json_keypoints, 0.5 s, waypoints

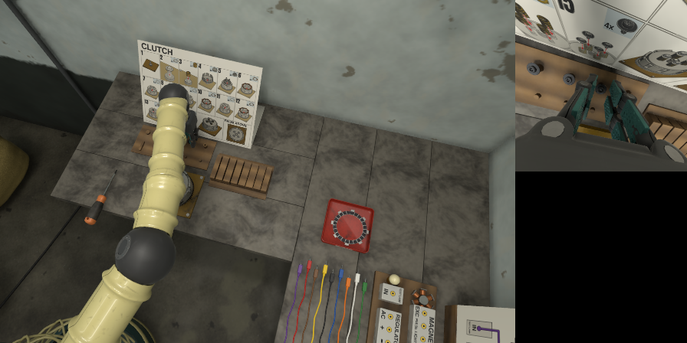R 973 -116 46, -1 0 -100, 17 -98 0, 24. Base. Camera 543 -580 1071, 37 17 -91, 41 -91 0
{"arm": {"points": [973.5, -115.5, 165.5, 968.8, -94.2, 45.5, 976.4, -137.7, 45.6]}, "base": [0.0, 0.0, 0.000]}

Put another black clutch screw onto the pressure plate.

{"arm": {"points": [973.6, -116.4, 154.4, 971.6, -106.3, 34.4, 975.1, -126.3, 34.3]}, "base": [0.1, 0.0, 0.001]}
